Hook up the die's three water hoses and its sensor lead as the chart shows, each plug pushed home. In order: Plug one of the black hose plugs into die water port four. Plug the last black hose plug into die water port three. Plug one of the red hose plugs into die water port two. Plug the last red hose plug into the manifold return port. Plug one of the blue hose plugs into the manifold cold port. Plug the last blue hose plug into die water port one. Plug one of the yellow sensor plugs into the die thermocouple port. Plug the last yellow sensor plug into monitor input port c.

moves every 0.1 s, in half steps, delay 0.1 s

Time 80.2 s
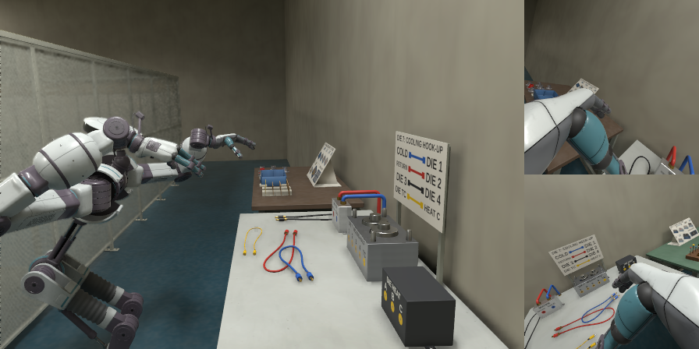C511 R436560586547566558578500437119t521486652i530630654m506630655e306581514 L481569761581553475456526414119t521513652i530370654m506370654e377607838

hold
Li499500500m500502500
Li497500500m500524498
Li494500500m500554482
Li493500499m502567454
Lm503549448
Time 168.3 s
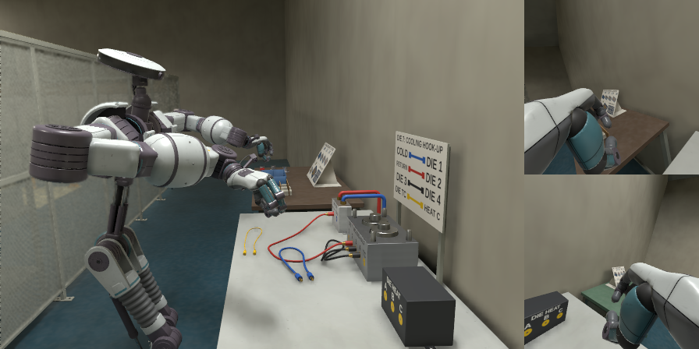C511 R513580501551583475531456416009t524538634i526579636m509554593e395530459 L512580763550583526470545416009t524463633i526421635m509446593e392531803

B495458501
B495458500
B495458500
B494459500
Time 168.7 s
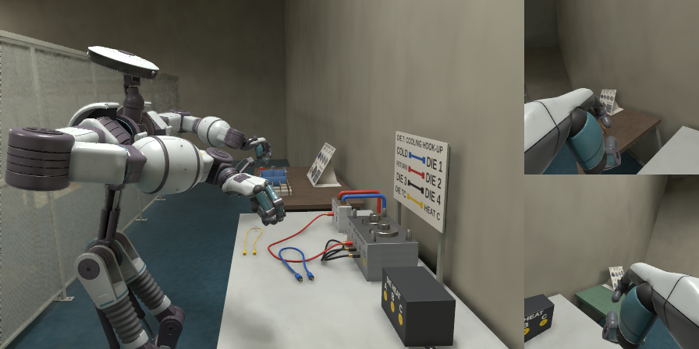C511 R511580484551583475532456416009t524538634i526579636m509554593e393530442 L510580746550583526470545416009t524463633i526421635m509446593e390531786

B494460501
B495461500
B496462500
B496464500
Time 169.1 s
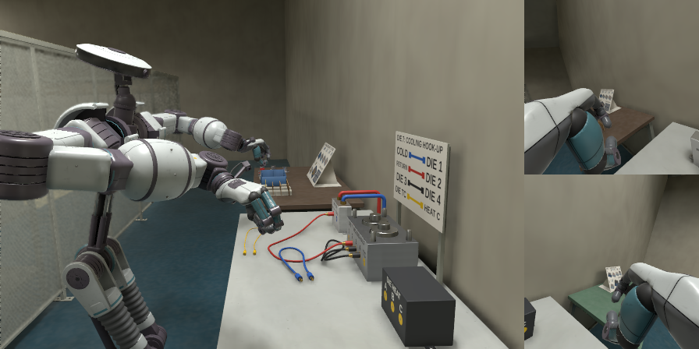C511 R509580468551583476532456416009t524538634i526579636m509554593e391530425 L508580730550583526470545416009t524463633i526421635m509446593e388531769

B496466501
B496469500
B496471500
B496474500
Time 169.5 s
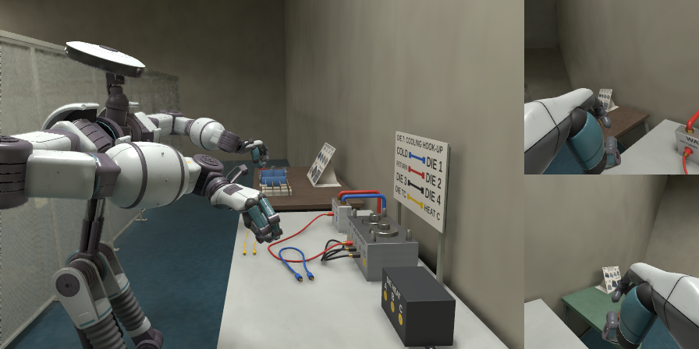C511 R508580453551583476532456416009t524538634i526579636m509554593e390530411 L506580716550583526470545416009t524463633i526421635m509446593e387531755

B497476500
B497479500
B498482500
B498486501
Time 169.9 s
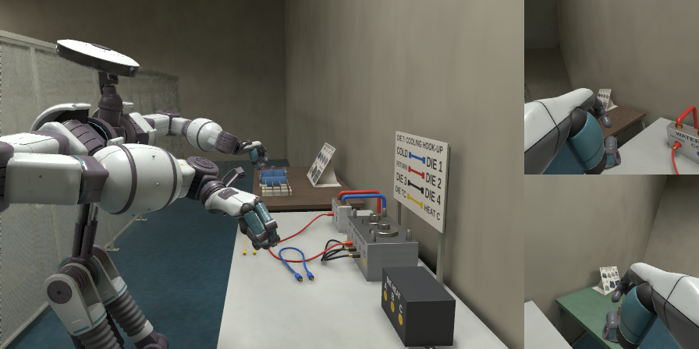C511 R506580443551583476532456416009t524538634i526579636m509554593e388530401 L505580706550583526470545416009t524463633i526421635m509446593e385531745

B499489500
B499493500
B500496500
hold
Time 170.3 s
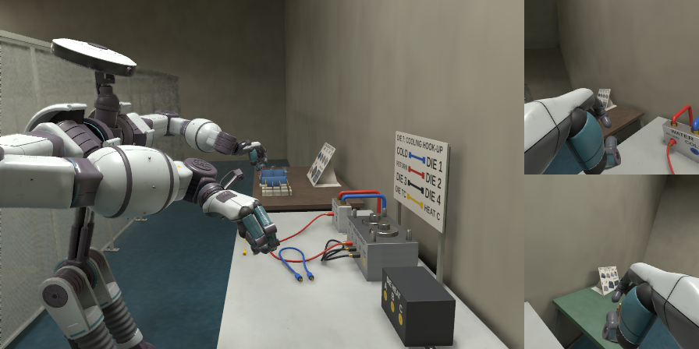C511 R506580439551583476532456416009t524538634i526579636m509554593e388530396 L504580701550583526470545416009t524463633i526421635m509446593e385531740

hold
hold
hold
hold
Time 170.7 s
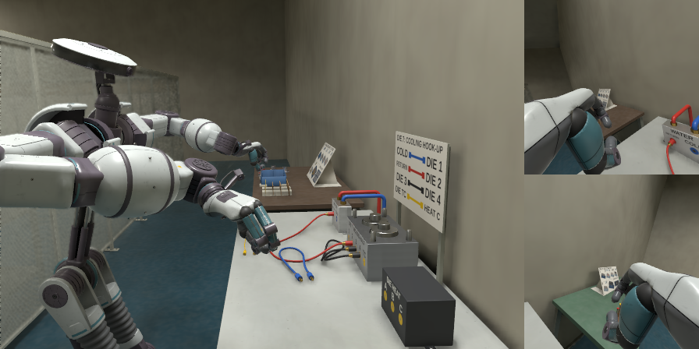C511 R506580439551583476532456416009t524538634i526579636m509554593e388530396 L504580701550583526470545416009t524463633i526421635m509446593e385531740

L501502496
L506512478500506500500
L515522455501510502500e538488494
L519532433499514502500
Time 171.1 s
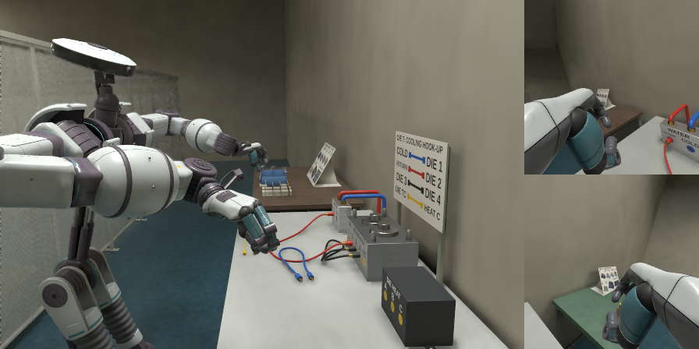C511 R506580439551583475532456416009t524538634i526579636m509554593e388530396 L505582698551583525468545416009t524463633i526421635m509446593e386530740

L522540422499518502500
L526540412499520502500t500501500i500499500
L528546403499522502500
L530550397499524502500
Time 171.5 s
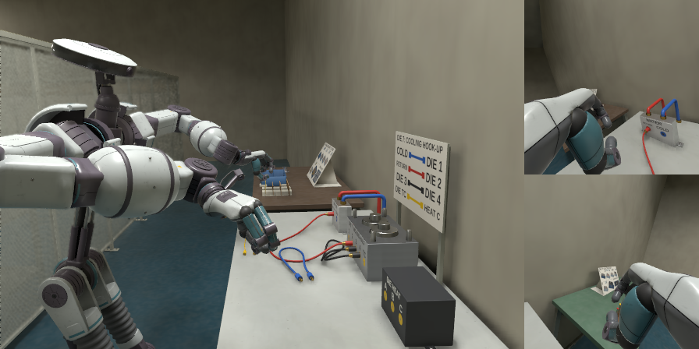C511 R506580439551583475532456416009t524538634i526579636m509554593e388530396 L509589684552583519459544420009t524463633i526421635m509446593e400526737

L532552394499524504500e607478459
L531552392499524504500e608478455
L533550392499524504500e606486449
L532552394497524505500e598498447
